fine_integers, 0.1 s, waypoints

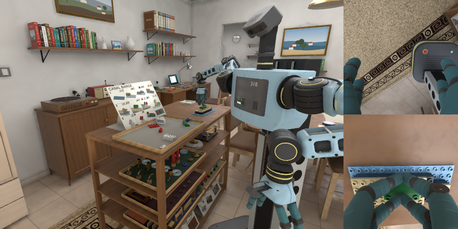R -33 -725 69, -1 2 -100, -84 -54 0, 0, tips 19 -2 130, 19 7 131, -19 4 130, -19 -5 129. L 282 345 -2, 0 0 -100, 0 -100 0, 112, tips 19 66 131, 19 -66 131, -19 -66 131, -19 66 131. Base. Camera 663 667 421, -29 -92 -27, -95 31 -2
-3325,-72539,6883,-27524,15003,307,0,1857,-247,12996,1857,700,13107,-1857,403,13018,-1857,-475,12897,28242,34481,-236,31412,6,-9,11170,1855,6611,13104,1857,-6612,13102,-1857,-6611,13102,-1857,6615,13101,0,0,0

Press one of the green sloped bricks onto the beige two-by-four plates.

-3347,-72802,6389,-27591,14955,3,0,1857,1812,11731,1857,-2563,10817,-1857,-2738,10790,-1857,2533,10861,28254,34349,-111,31420,7,-21,11170,1855,6612,13104,1857,-6612,13102,-1857,-6611,13102,-1857,6616,13100,0,-3,12
